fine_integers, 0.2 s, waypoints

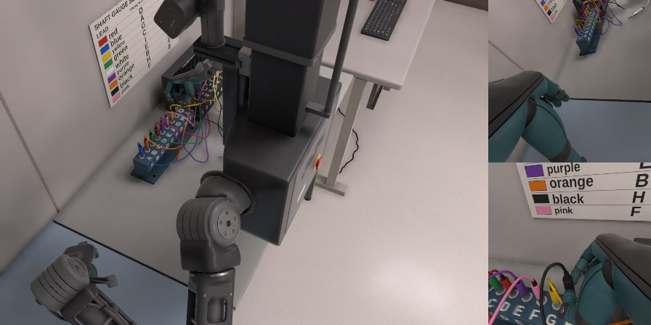R 452 -254 138, -1 63 -78, 100 1 0, 2, tips 17 34 107, 18 57 109, 6 45 63, -10 43 55. L 254 397 228, -1 0 -100, -64 77 0, 96, tips 15 12 123, 21 -106 124, 4 -106 125, -13 -107 122. Base. Camera -213 666 1148, 26 -60 -76, -90 -44 3
45226,-25379,13843,-18215,-18357,-6379,212,1714,3378,10689,1833,5707,10854,607,4474,6270,-1023,4315,5527,25438,39662,22790,10694,-29491,-51,9600,1505,1201,12308,2109,-10567,12423,397,-10621,12530,-1254,-10690,12154,0,0,0

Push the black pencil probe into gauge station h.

45646,-25457,13293,-18045,-18139,-6511,0,1789,4283,10268,1983,4903,10422,608,4449,6281,-1020,4276,5561,25531,39671,22777,10694,-29492,-51,9600,1503,1197,12309,2112,-10565,12424,397,-10618,12530,-1256,-10691,12154,-2,0,5
